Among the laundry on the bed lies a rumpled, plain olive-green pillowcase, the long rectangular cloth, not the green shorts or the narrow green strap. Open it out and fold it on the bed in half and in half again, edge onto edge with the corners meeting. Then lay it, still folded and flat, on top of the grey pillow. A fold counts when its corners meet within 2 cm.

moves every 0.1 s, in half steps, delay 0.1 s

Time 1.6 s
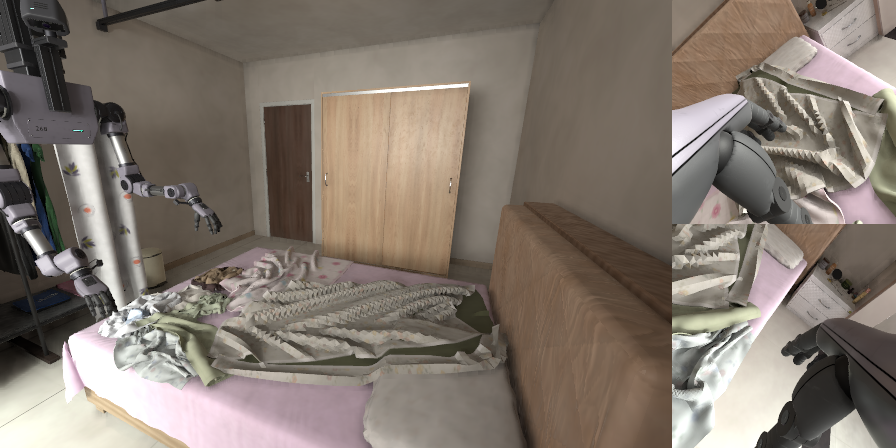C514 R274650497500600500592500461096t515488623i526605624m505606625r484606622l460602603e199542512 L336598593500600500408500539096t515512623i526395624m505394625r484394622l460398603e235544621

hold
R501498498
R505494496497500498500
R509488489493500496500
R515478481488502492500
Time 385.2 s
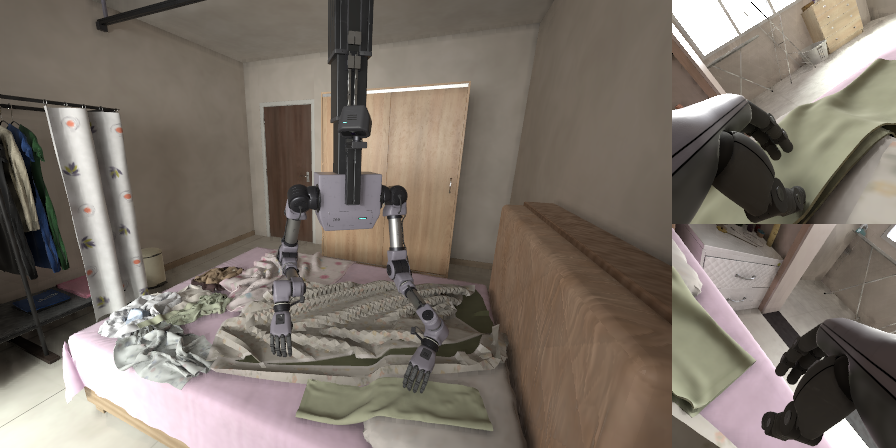C514 R457681479508600495509495401040t515519624i523574625m505574625r487575621l466575609e441630586 L570703463471594482552531580040t515480624i523426626m505425625r487425621l466424609e575634560

L507470508500498500500
L523456508501494497500
L541450506502490495500t500495500
L554452507502486495500t500492500
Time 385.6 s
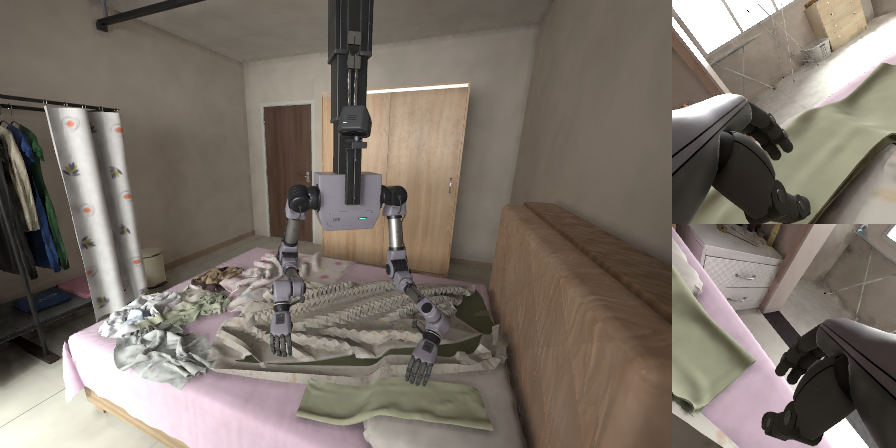C514 R457681479508600496509495401040t515519624i523574625m505574625r487575621l466575609e441630586 L573696464472594482550530581049t515489625i523426626m505425625r487425621l466424609e575635564

L564454510503484492500
L570458514505482492500
L573456512505480492500
L580450512505480492500
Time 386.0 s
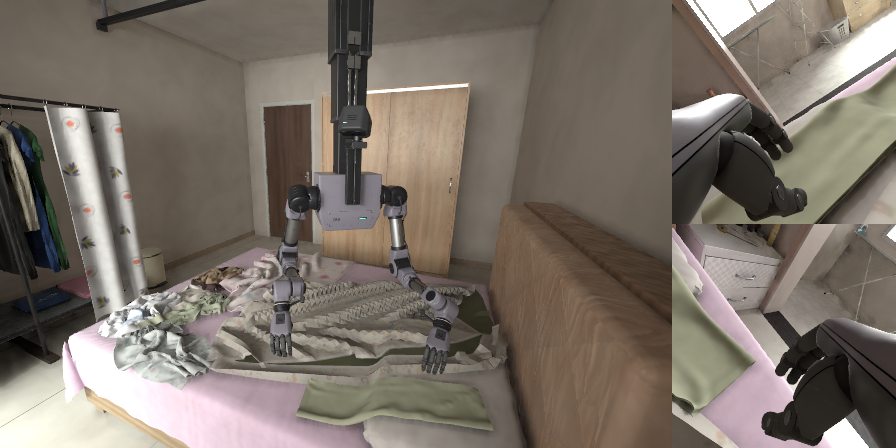C514 R457681479508600496509495401040t515519624i523574625m505574625r487575621l466575609e440630586 L587686467480596482540525588041t515481625i523426626m505425625r487425621l466424609e580636570

L581446509505480490500
L581450509505480490500
L578452508505480492500
L578452508505478492500
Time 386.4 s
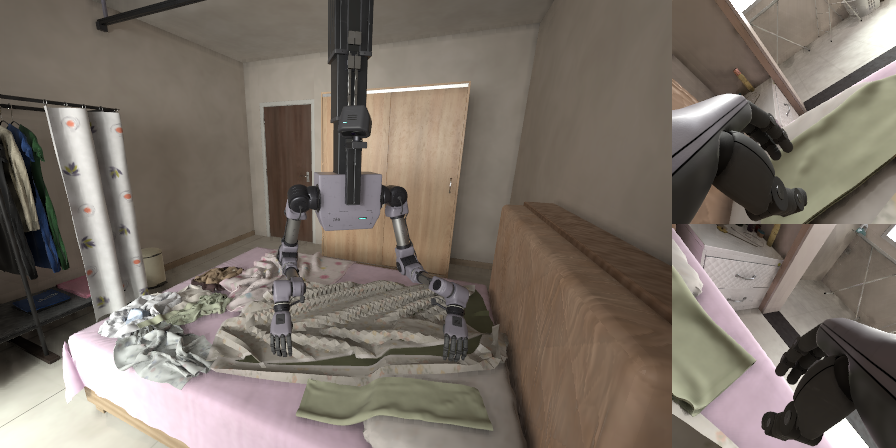C514 R457681479508600496509495401040t515519624i523574625m505574625r487575621l466575609e440630586 L607673469490598484526518595041t515481625i523426626m505425625r487425621l466424609e593634575

L571456507503480492500
L557464508503486492500
L541474506502490495500
L518488502
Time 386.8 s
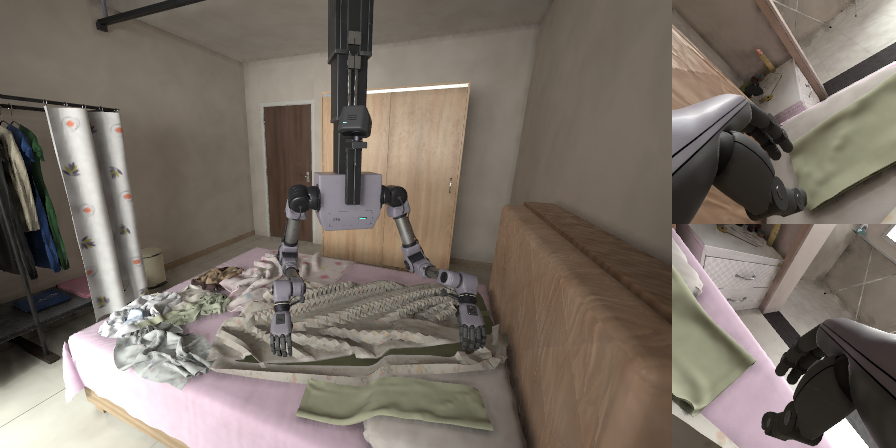C514 R457681479508600496509495401040t515519624i523574625m505574625r487575621l466575609e440630586 L619666471497599485517515597041t515481625i523426626m505425625r487425621l466424609e600632577

hold
hold
hold
L501500502 B500500501
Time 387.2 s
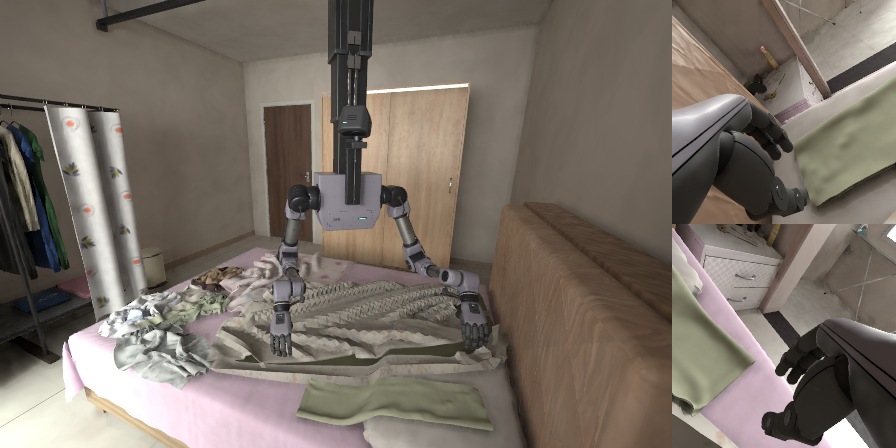C514 R457681479508600496509495401040t515519624i523574625m505574625r487575621l466575609e441630586 L620665471497599485515515598041t515481625i523426626m505425625r487425621l466424609e602631577

B500498507
B501494517
B501491528
B502488538
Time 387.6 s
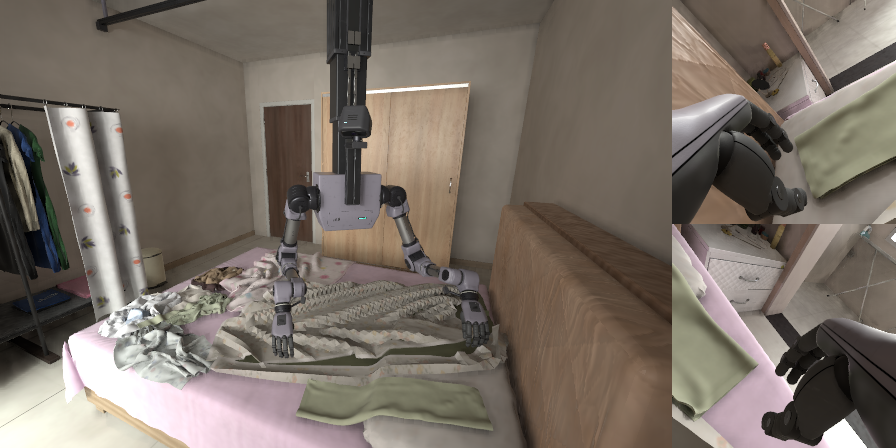C514 R459681477508600496512495401040t515519624i523574625m505574625r487575621l466575609e439630584 L623665474498599485512515598041t515481625i523426626m505425625r487425621l466424609e601631579

B502485548
B503482555
B503480562
B504478568
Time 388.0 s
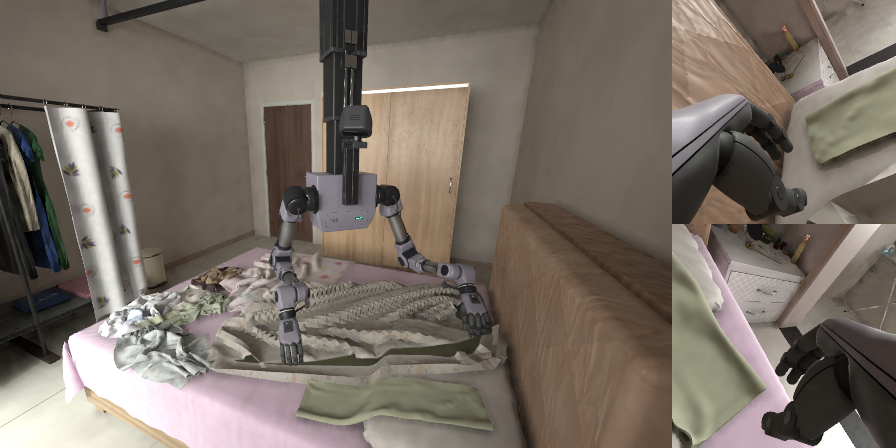C514 R469681468509600497527495404040t515519624i523574625m505574625r487575621l466575609e434630572 L631665489500599485497515599041t515481625i523426626m505425625r487425621l466424609e595631589

B504477572
B505476578
B505475580
B505474580
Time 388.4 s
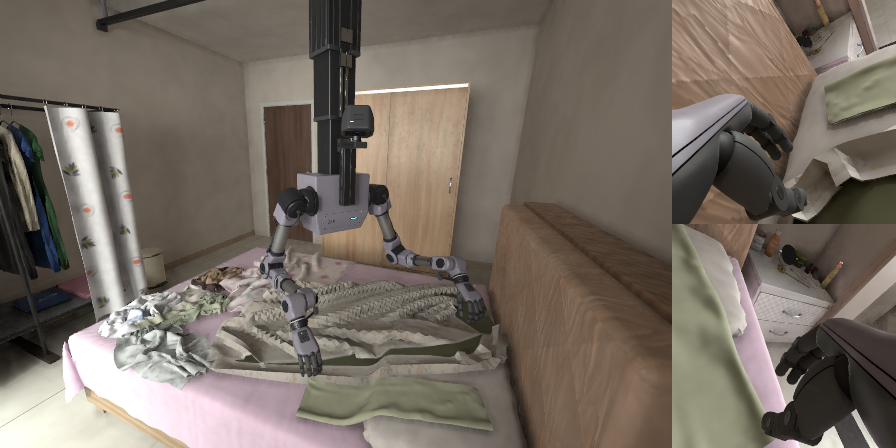C514 R485681456509600499548495412040t515519624i523574625m505574625r487575621l466575609e428630550 L638665513503599485476515596041t515481625i523426626m505425625r487425621l466424609e581631602

B505474581
B505475579
B504476577
B504477573
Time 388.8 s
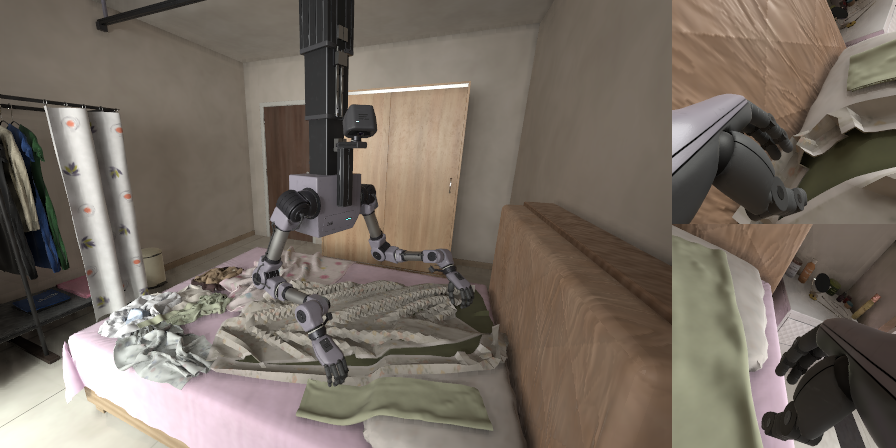C514 R505681448509600501567495426040t515519624i523574625m505574625r487575621l466575609e427630526 L640665540506599486454515587041t515481625i523426626m505425625r487425621l466424609e564631613

B504480565
B503482559
B502484552
B502486543
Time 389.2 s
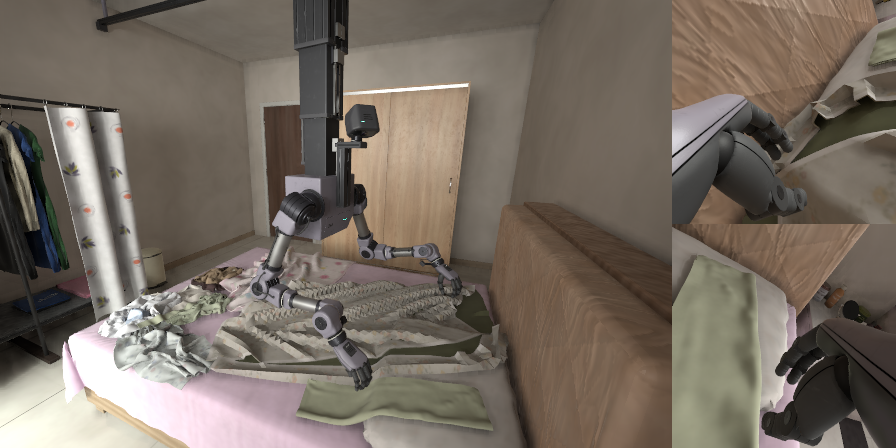C514 R522681445509600503580495440040t515519624i523574625m505574625r487575621l466575609e431630506 L638665561509599488438515577041t515481625i523426626m505425625r487425621l466424609e548631618

B502489535
B501492525
B500495513
hold
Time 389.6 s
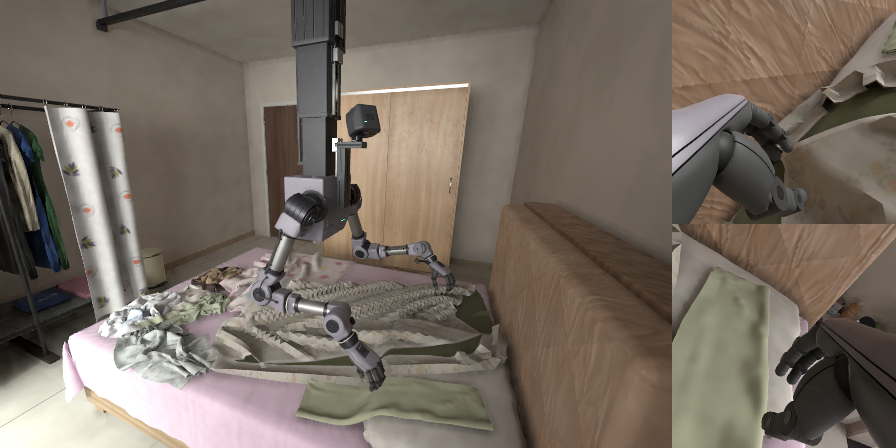C514 R530681445508600504585495448040t515519624i523574625m505574625r487575621l466575609e435630496 L635665571510599489431515571041t515481625i523426626m505425625r487425621l466424609e538631620

hold
hold
hold
hold
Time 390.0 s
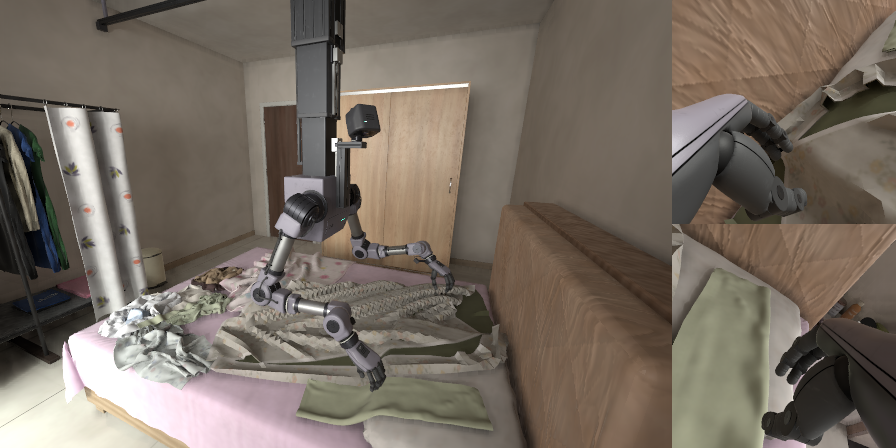C514 R530681445509600504585495448040t515519624i523574625m505574625r487575621l466575609e435630495 L634665571510599489431515571041t515481625i523426626m505425625r487425621l466424609e538631620

hold
R481508507499496502500
R462518516498492503500t500499500i500501500m500501500r500501500l500501500
R439526521498490503500
R427530525498488503500m500501500r500501500
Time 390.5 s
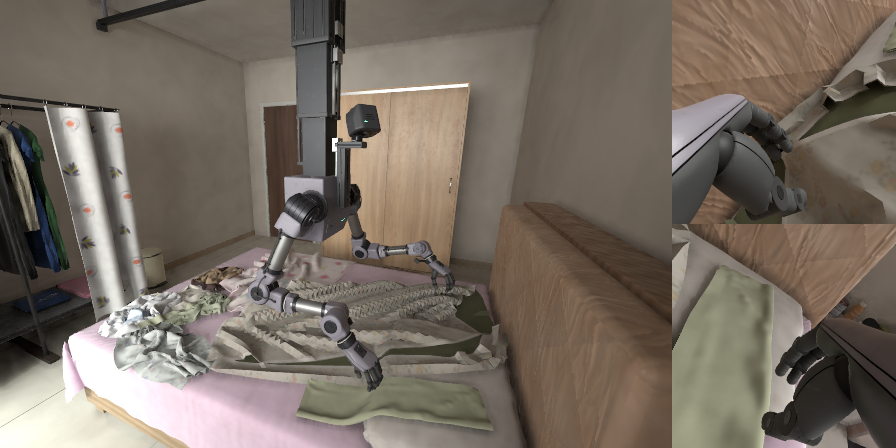C514 R527683446507600503587495451040t515519624i523575625m505575625r487575621l466575609e431628496 L635665571510599489431515570041t515481625i523426626m505425625r487425621l466424609e538631620

R422534526497486505500
R422534526497486505500t500499500i500501500m500501500r500501500l500501500
R424534527498486506500
R424534527500484504500t500499500i500501500m500501500r500501500l500501500
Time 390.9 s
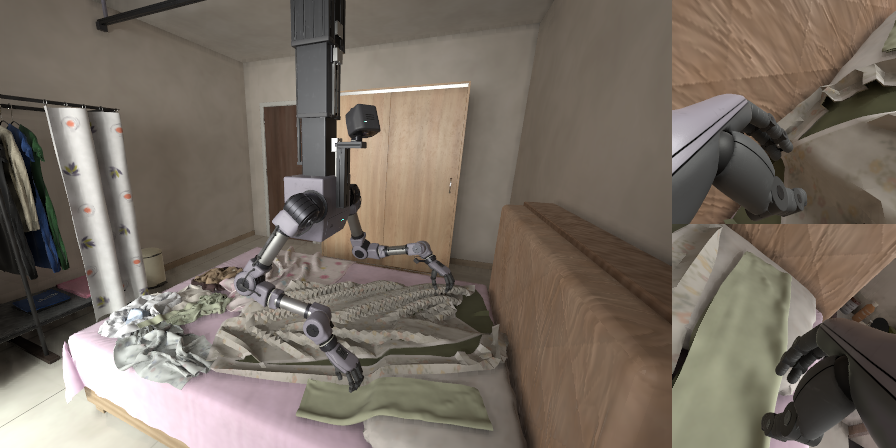C514 R510690452504600502591497460042t515518624i523575625m505576625r487576621l466576609e418620497 L634665571510599489431515570041t515481625i523426626m505425625r487425621l466424609e538631620

R423536525498484503500
R422538522496486502500
R422538522498488499500
R423540520499488497500
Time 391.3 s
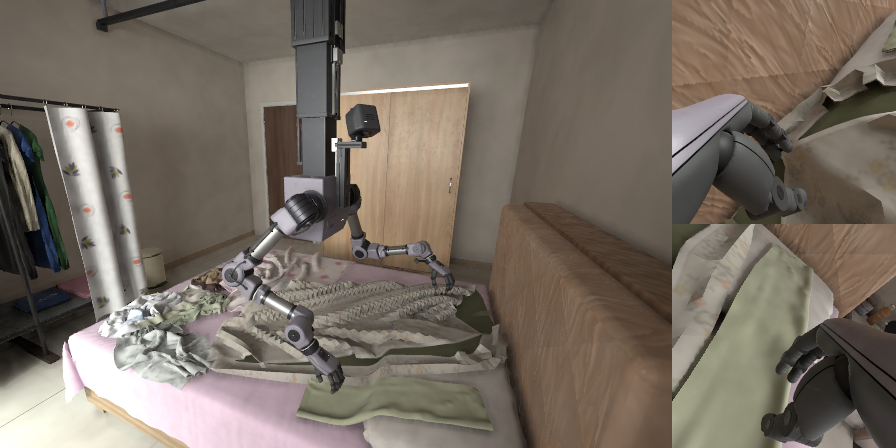C514 R494697457501600500595499470044t515518624i523576625m505577625r487577621l466577609e408611497 L634665571510599489431515570041t515481625i523426626m505425625r487425621l466424609e538631620

R428540516500486496500
R435540516500488496500
R448534512499490497500
R463524510499492497500
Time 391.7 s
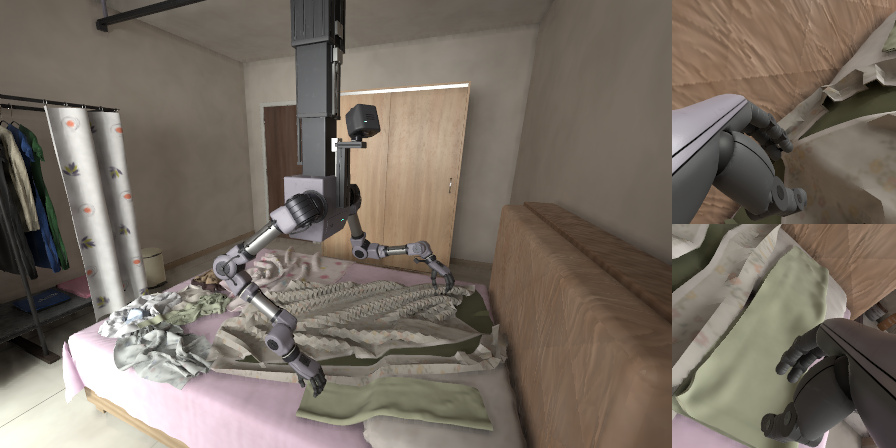C514 R477707461504600500598496480044t515517624i523576625m505577625r487577621l466577609e401603494 L634665571510599489431515570041t515481625i523426626m505425625r487425621l466424609e538631620

R481512504
hold
hold
hold
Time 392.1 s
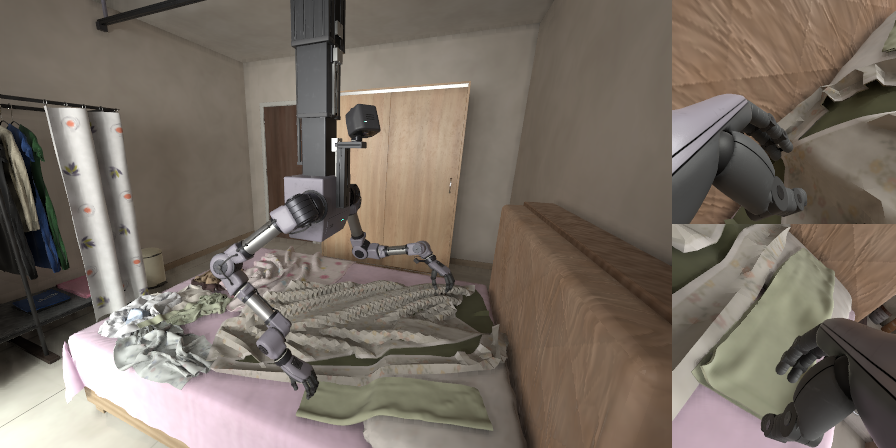C514 R473709462505600499598495483044t515517624i523576625m505577625r487577621l466577609e401602493 L634665571510599489431515570041t515481625i523426626m505425625r487425621l466424609e538631620

R500500500
R500504500
R505516503
R510528506499500497500
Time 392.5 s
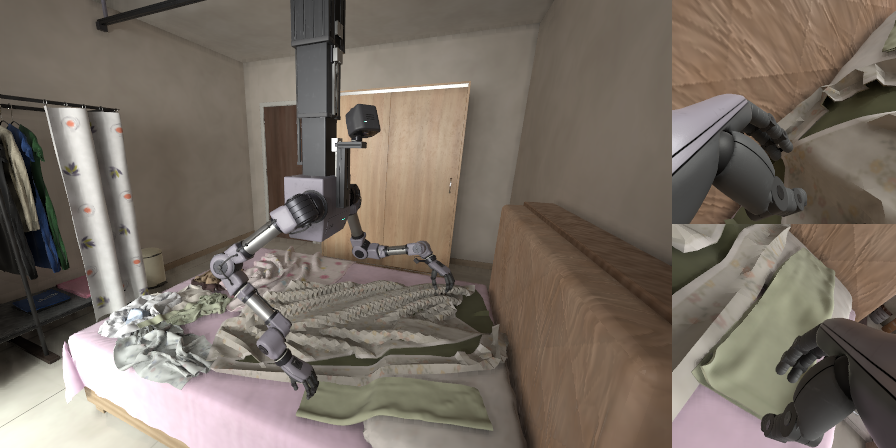C514 R473710462505600500598495483044t515517624i523576625m505577625r487577621l466577609e401602493 L634665571510599489431515570041t515481625i523426626m505425625r487425621l466424609e538631620

R512534507
R510532504
R503528502
R499522502
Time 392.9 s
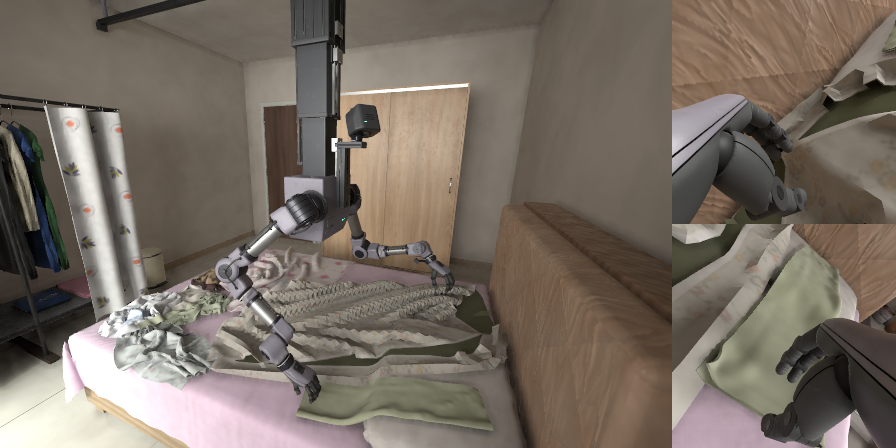C514 R475716463507600499598493483044t515517624i523576625m505577625r487577621l466577609e405607494 L634665572510599489431515570041t515481625i523426626m505425625r487425621l466424609e538631620

R499512502
R500504500
hold
hold
hold
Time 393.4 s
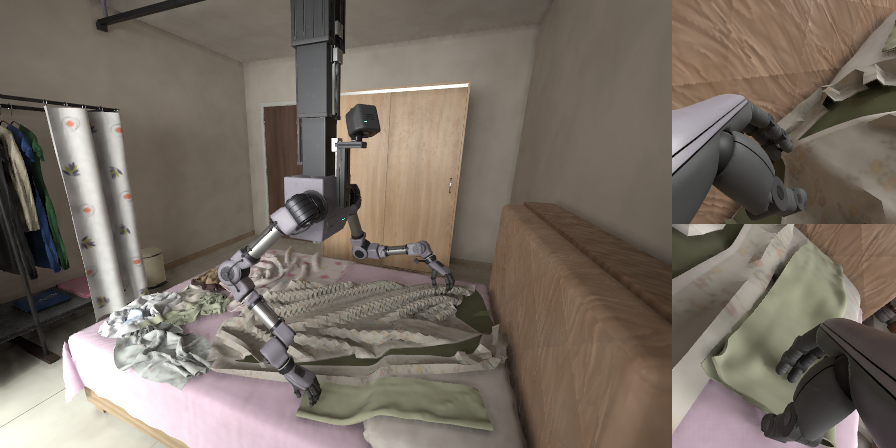C514 R475719464506600499598494483044t515517624i523576625m505577625r487577621l466577609e406609494 L634665571510599489431515570041t515481625i523426626m505425625r487425621l466424609e538631620

R500504500
R500506500
R500506500
R500506500
R500506500t500499500
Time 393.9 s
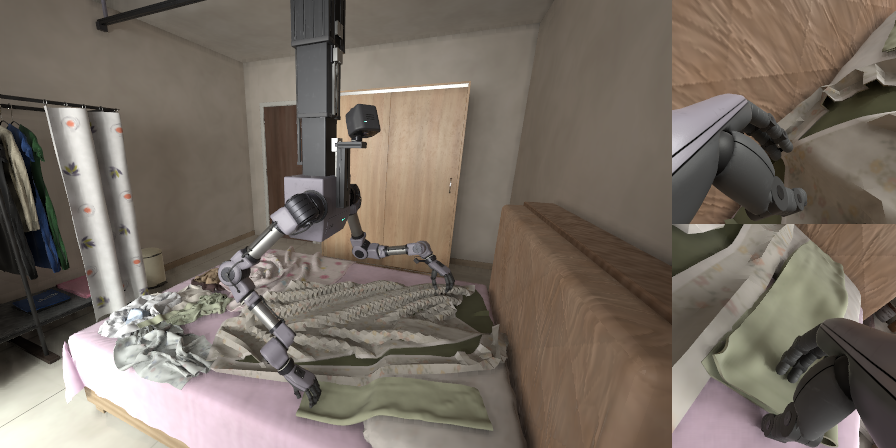C514 R475720464506600499598494483044t515517624i523576625m505577625r487577621l466577609e407609494 L634665571510599489431515570041t515481625i523426626m505425625r487425621l466424609e538631620

Rt500499500
R502504501
hold
hold
